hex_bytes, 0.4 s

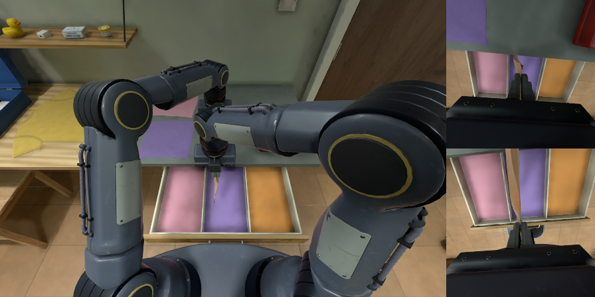R -20 527 313, 0 100 0, 100 0 0, 2. L -24 528 505, 1 100 0, 100 -1 1, 3. Base. Head 0 52. Camera 1536, 0 79 61, 100 0 0

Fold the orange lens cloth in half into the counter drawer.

7F582B7FB807802800FFF7F582B7F9807802800FFD6B63F580A800800
